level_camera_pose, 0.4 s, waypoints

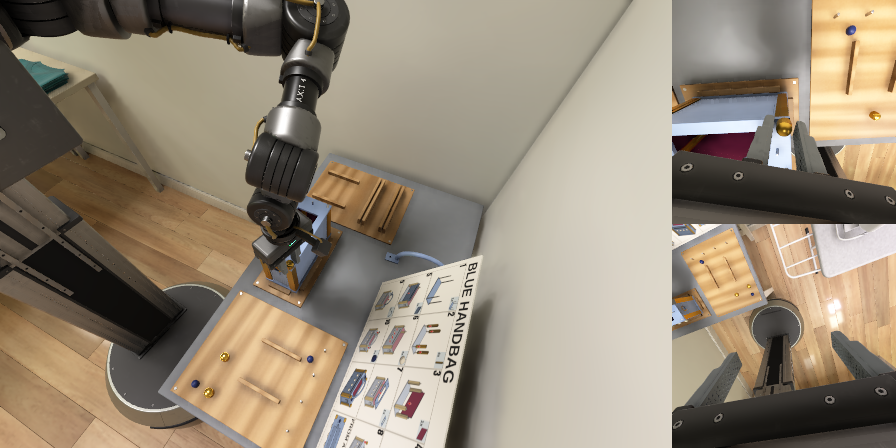R -399 219 3, 0 100 0, -53 0 -85, 110. L -87 585 308, 0 100 -1, -67 0 -74, 25. Camera 735, 2 82 57, 100 -2 0
R400555251500600500447500415110 L478646327500600499433500426025

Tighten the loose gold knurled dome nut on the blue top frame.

L478646327500600500401500516015
